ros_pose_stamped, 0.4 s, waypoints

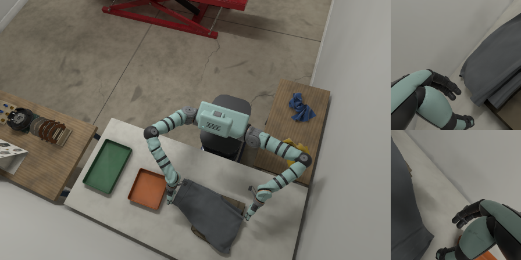R 653 -130 113, 5 0 -100, 100 0 5, 48, tips 13 9 104, 17 70 106, 4 70 106. L 569 341 98, 29 -5 -95, -94 16 -30, 40, tips 13 -13 105, 18 -65 106, 3 -65 105. Base. Camera 638 178 1580, -30 -22 -93, -37 92 -10
right_pose: {position: {x: 0.6526, y: -0.1302, z: 0.1134}, orientation: {x: 0.708, y: 0.705, z: 0.019, w: 0.019}}
right_gripper: {position: 0.0484}
right_thumb: {thumb_x: 0.0127, thumb_y: 0.0088, thumb_z: 0.1043}
right_index: {index_x: 0.0173, index_y: 0.0699, index_z: 0.1056}
right_middle: {middle_x: 0.0038, middle_y: 0.0699, middle_z: 0.1057}
left_pose: {position: {x: 0.5687, y: 0.3408, z: 0.0978}, orientation: {x: -0.638, y: 0.755, z: -0.116, w: 0.096}}
left_gripper: {position: 0.0396}
left_thumb: {thumb_x: 0.0126, thumb_y: -0.0130, thumb_z: 0.1047}
left_index: {index_x: 0.0182, index_y: -0.0651, index_z: 0.1058}
left_middle: {middle_x: 0.0032, middle_y: -0.0653, middle_z: 0.1054}
base: {forward: 0.0000, left: 0.0000, turn_left: 0.000}

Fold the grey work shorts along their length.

right_pose: {position: {x: 0.6532, y: -0.1301, z: 0.1128}, orientation: {x: 0.708, y: 0.705, z: 0.019, w: 0.019}}
right_gripper: {position: 0.0481}
right_thumb: {thumb_x: 0.0126, thumb_y: 0.0091, thumb_z: 0.1043}
right_index: {index_x: 0.0173, index_y: 0.0700, index_z: 0.1056}
right_middle: {middle_x: 0.0039, middle_y: 0.0699, middle_z: 0.1056}
left_pose: {position: {x: 0.5956, y: 0.3217, z: 0.0694}, orientation: {x: -0.669, y: 0.737, z: -0.068, w: 0.061}}
left_gripper: {position: 0.0398}
left_thumb: {thumb_x: 0.0127, thumb_y: -0.0131, thumb_z: 0.1047}
left_index: {index_x: 0.0181, index_y: -0.0645, index_z: 0.1058}
left_middle: {middle_x: 0.0033, middle_y: -0.0645, middle_z: 0.1054}
